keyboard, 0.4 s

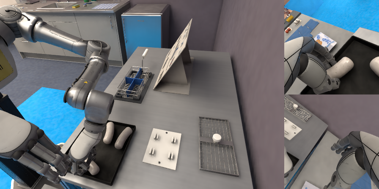R -242 325 195, 0 100 0, 96 0 -29, 104, tips 9 -10 133, 25 112 135, 7 113 135, -11 113 131. L -231 552 311, 0 100 0, 58 0 82, 28, tips 15 -29 134, 26 -73 136, 7 -73 135, -11 -44 64. Base. Camera 583, -4 63 77, 100 7 0

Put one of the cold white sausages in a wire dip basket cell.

L> r10 x15 ring 0 -1 -3
